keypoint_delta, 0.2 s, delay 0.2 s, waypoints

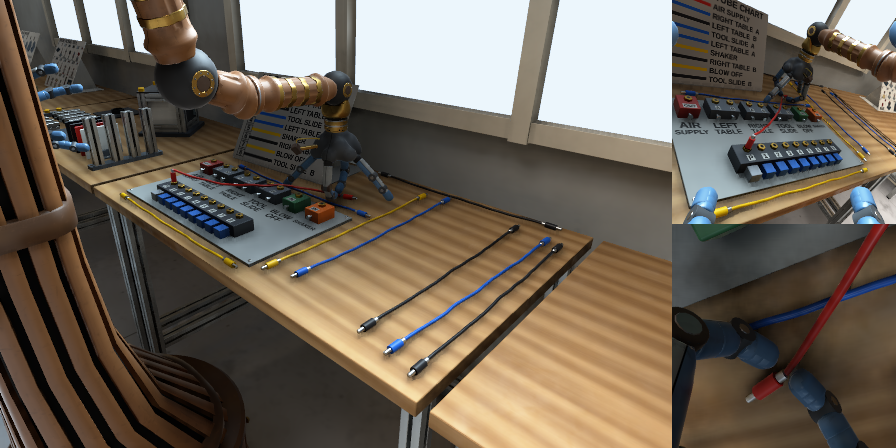R -1 493 1183, 0 100 0, 35 0 94, 18, tips 0 -19 163, 146 0 158, 0 19 163, -145 0 158. L -664 261 1173, 98 -1 19, 5 -95 -32, 195, tips 0 110 179, 110 0 179, 0 -109 179, -109 0 179. Camera 505, 0 44 90, 100 0 0

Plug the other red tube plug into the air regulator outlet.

R503501504498499495501499503t500500500i500500500m500500500r500500500 L500500500t500501500i500500501m500500500r499500500
